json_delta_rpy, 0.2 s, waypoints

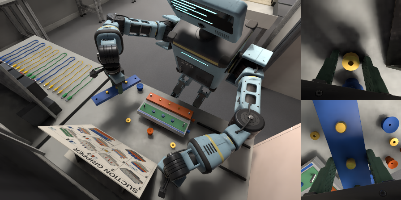R 560 -200 176, 1 -2 -100, -16 -99 1, 52. L 673 242 13, -1 0 -100, -4 -100 0, 41. Base. Camera 807 221 729, -45 -36 -82, -66 75 3

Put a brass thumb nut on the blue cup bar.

{"right": {"position": {"x": -0.5, "y": 0.0, "z": 2.2}, "grip": 0.38}, "left": {"position": {"x": -1.1, "y": 0.4, "z": 1.0}, "grip": 0.15}}
